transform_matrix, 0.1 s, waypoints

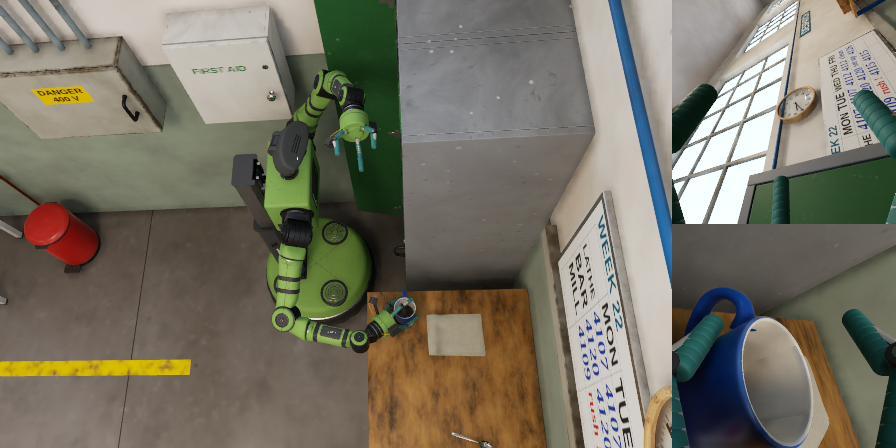R 459 -427 90, 77 61 -18, 14 11 98, 93. L 329 -194 761, 9 -98 17, 10 -17 -98, 102. Camera 445 -985 2159, -11 39 -91, 99 1 -12
right matrix: -0.617 0.139 0.775 0.459 0.787 0.108 0.607 -0.427 0.001 0.984 -0.176 0.090; gripper: 0.093
left matrix: -0.991 0.098 0.087 0.329 -0.103 -0.166 -0.981 -0.194 -0.082 -0.981 0.175 0.761; gripper: 0.102

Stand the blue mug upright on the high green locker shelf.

right matrix: -0.618 0.139 0.773 0.459 0.786 0.113 0.608 -0.428 -0.003 0.984 -0.179 0.089; gripper: 0.072
left matrix: -0.991 0.099 0.087 0.329 -0.102 -0.162 -0.981 -0.195 -0.083 -0.982 0.171 0.761
